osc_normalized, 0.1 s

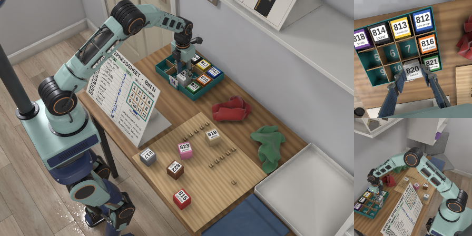R 603 75 889, 0 0 -100, 16 -99 0, 48. Base. Camera -92 -991 2251, 31 51 -80, 83 -56 -4

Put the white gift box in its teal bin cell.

[-0.004, -0.001, -0.020, 0.000, 0.000, 0.000, 0.36, 0.000, 0.000, 0.000]
